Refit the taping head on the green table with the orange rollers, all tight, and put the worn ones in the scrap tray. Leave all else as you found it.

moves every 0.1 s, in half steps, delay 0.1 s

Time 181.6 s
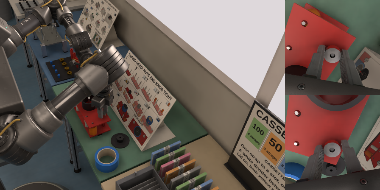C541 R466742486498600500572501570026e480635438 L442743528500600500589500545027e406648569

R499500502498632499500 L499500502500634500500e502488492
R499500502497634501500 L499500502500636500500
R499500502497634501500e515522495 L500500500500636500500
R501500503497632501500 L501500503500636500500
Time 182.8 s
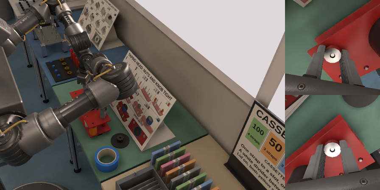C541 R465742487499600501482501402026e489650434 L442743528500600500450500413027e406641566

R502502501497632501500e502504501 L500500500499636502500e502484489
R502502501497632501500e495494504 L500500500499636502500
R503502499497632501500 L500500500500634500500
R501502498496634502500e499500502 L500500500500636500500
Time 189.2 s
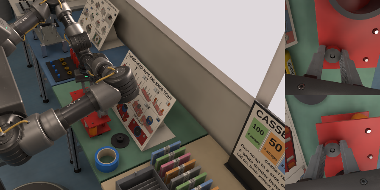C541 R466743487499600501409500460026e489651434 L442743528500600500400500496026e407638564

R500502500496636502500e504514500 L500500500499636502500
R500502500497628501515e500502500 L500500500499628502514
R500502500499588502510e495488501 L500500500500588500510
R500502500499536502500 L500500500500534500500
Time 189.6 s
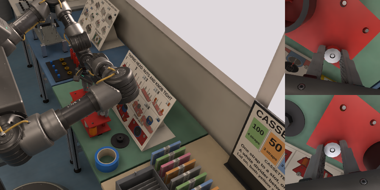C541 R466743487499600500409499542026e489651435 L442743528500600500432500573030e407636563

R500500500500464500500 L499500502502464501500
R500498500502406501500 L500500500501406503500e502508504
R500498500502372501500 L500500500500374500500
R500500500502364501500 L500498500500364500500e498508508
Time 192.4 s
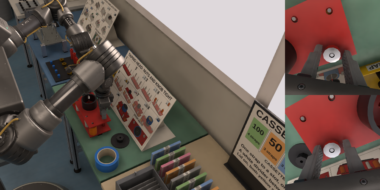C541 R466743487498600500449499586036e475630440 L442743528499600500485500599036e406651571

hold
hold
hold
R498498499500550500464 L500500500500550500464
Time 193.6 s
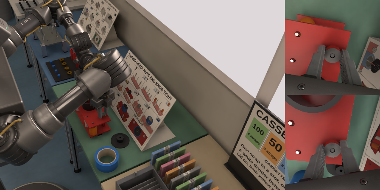C541 R466743486499600500587501549027e483639437 L442743528500600501599500513027e406647569

R499500502497634501500 L500500500500634500500
R499500502499634502500e515524495 L500500500499636502500e500488496
R501500503499634502500 L500500500499636502500
R501500503499636502500 L500500500499636502500e501486494
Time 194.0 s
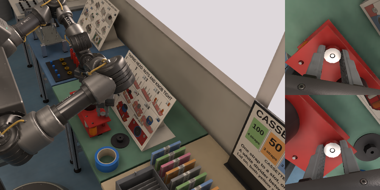C541 R466743486499600500597501474027e486644436 L442743528500600500580500440027e406645568

R501500503499636502500 L500502500499636502500
R502500501499636502500 L500500500499636502500e501482491
R502500501499636502500 L500500500500634500500
R502500501497634501500e508520498 L500500500500634500500
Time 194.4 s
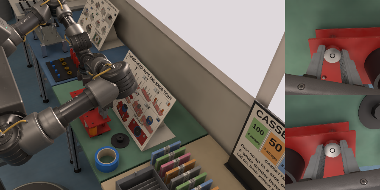C541 R466743487499600500540501408027e489649435 L442743528500600500503500400027e406642566

R502500501497636501500 L500500500500636500500
R502500501497634501500e502508501 L499500502500634500500
R502500501497636501500e498498503 L500500500499636502500e501486491
R502500501496636500500 L500500500499636502500
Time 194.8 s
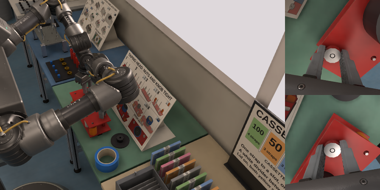C541 R466743487498600501454500411027e490651434 L442743528500600500424500434027e406640565

R500500500496636500500e494492506 L500500500499636502500
R500500500496636502500 L500500500499636502500
R500500500497636501500e503504499 L500500500499636502500e502486489
R500500500496636502500e500500500 L500500500499636502500
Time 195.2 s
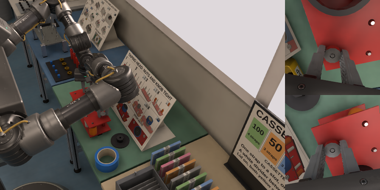C541 R466743487499600501402499481027e490652434 L442743528500600500402500518027e407638564

R500500500499628502514e498494499 L500500500499626502514
R500500500499588502509 L500500500500586500509
R500500500499536502500 L500500500502536501500
R500500500499462502500 L500500500502464501500
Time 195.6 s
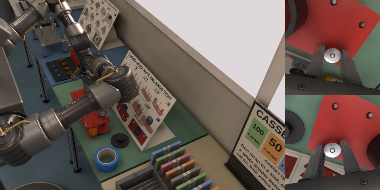C541 R466743487499600500413499550036e489651435 L442743528500600500437500578036e407636562

R500500500502406501500 L500500500500406500500
R500500500503372499500e490474501 L500500500500372500500e498512511
R500500500503366499500 L500500500500366500500
R498500499503364499500 L500500500500364500500e500510507
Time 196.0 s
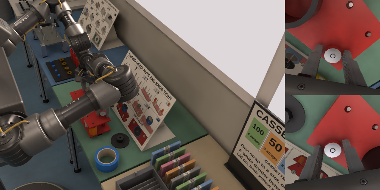C541 R466743487499600500400499492036e488648435 L442743528500600500404500529036e407638564

R498500499502364501500 L498500499500364500500
R500500500502364501500e485472505 L500500500500364500500
R500500500503364499500 L500500500500364500500
R500498500503364499500 L500500500500364500500e499510506
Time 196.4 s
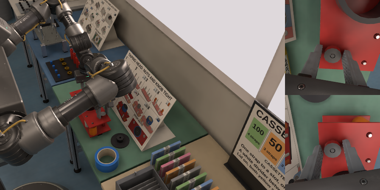C541 R466743487498600500444499417036e485643436 L442743528500600500417500444036e407641566

R498498499503364499500 L498498499501364498500
R500498500503364499500e482474508 L500498500503364499500
R500500500503364499500 L500500500500364500500
R500500500503366499500 L500500500500366500500e499510506
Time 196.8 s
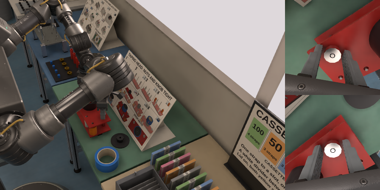C541 R466743487499600500541501409036e482638437 L442743528500600500504500400036e406643567

R500500500502366501500 L500502500500364500500
R500498500503364499500e476472509 L500500500502364501500
R500498500503364499500 L501500498500366500500
R500498500503366499500e487486506 L500500500500366500500e500508504
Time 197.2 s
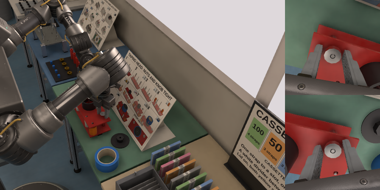C541 R466743487499600500597501474036e478633439 L443743528500600500580500440036e406646568

R500500500502364501500 L498500499500364500500
R501500498502364501500e499500502 L500500500502364501500
R501500498503364499500e501502498 L500500500502364501500
R498500499503364499500e503504499 L500500500500364500500
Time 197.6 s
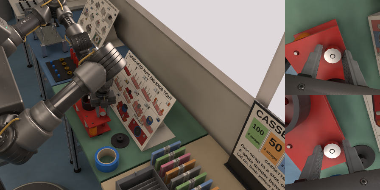C541 R466743487498600500586502550036e478633439 L442743528499600500599500515036e406648569

R498500499503364499500e500502500 L498500499500364500500
R500500500501364498500 L500500500500364500500
R500500500500366500500e500502500 L500500500500366500500
R500500500502364501500 L500498500500364500500e499506502
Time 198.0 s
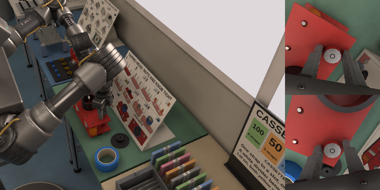C541 R466743487499600500515500599036e477632439 L442743528500600500550500587036e406650570

R500500500502374501500 L500500500500374500500
R501500498503414499500 L500500500500414500500
R498498499500462500500 L500500500500460500500
R500498500500492500500
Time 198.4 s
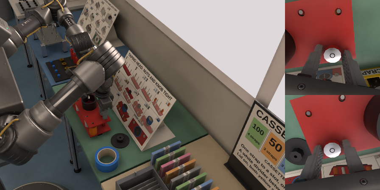C541 R466743487499600500446499584036e476631440 L442743528500600500481500598036e406651571

hold
hold
R500500500500550500464 L498500499500552500464
R498500499498600499500 L498500499500600500500
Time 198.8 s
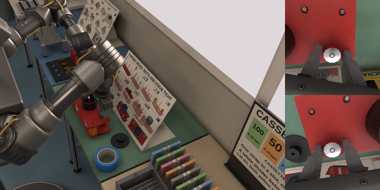C541 R466743487499600500453499588036e476631439 L442743528500600500489500599036e406651571

R500500500497632501500 L500500500500632500500e501486494
R500502500497634501500 L500500500500634500500
R500502500497636501500 L500500500500636500500
R500502500497636501500e517522494 L500500500500636500500e501486494
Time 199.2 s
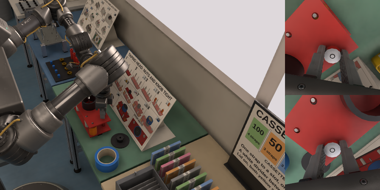C541 R466743487499600500538500592026e481636438 L442743528499600500569500572026e406649570

R500502500497636501500 L500500500500636500500
R500502500497636501500 L500500500500636500500
R500502500497636501500 L500500500500636500500e501488494
R499502502497634501500 L500500500500636500500
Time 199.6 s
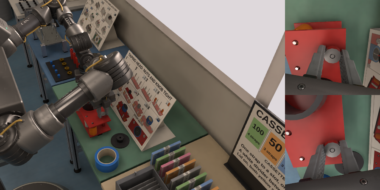C541 R466743486499600500596501527026e484641436 L442743528500600500600500490026e406647569

R501502503497634501500 L500500500500634500500
R501502503499636502500e514524496 L500500500500634500500e501486494
R501502503499636502500 L500500500500634500500
R502502501499634502500 L500500500499634502500
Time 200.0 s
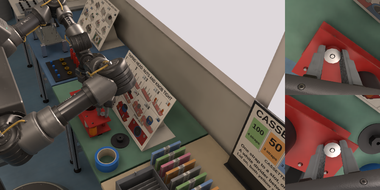C541 R466743486499600500587501451026e487645435 L442743528500600500564500423026e406644568

R502502501499634502500 L500500500499636502500e500486493
R502502501499636502500 L500500500499638502500
R502502501497636501500e507522500 L500500500500636500500
R502502501497636501500 L499500502500634500500
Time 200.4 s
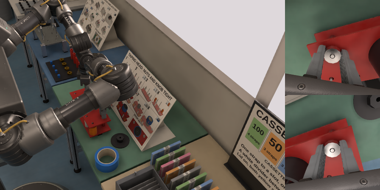C541 R466743487499600501517501401026e489651434 L442744528500600500479500402026e406642566

R502502501497636501500e500502500 L499500502499636502500e502486492
R502502501497634501500 L499500502499634502500
R502502501497636501500e499500502 L499500502499636502500
R500502500496630502500e496494502 L499500502499630502500
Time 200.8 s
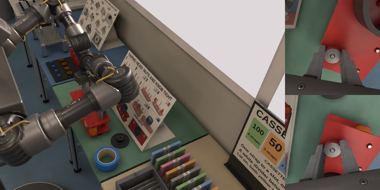C541 R466743487499600501434500425026e490652434 L442744528500600500411500454026e407640565

R502500501500484500500e500500500 L502500501500486500500
hold
hold
hold
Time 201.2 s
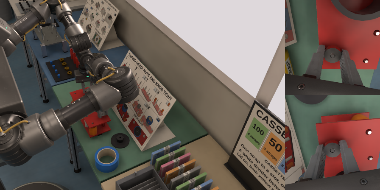C541 R466743487499600501429499429026e490652434 L442744528500600500408500460027e407640565

hold
R500500500500542500500e497492501
R500500500500584500500e498492499
R500500500500610500500
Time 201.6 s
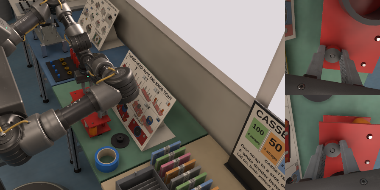C541 R466743487499600501415499447026e489651434 L442744528500600500409500459026e407640565

R500500500500608500500e503508499
R500500500500488500500 L500500500500500500500
hold
hold
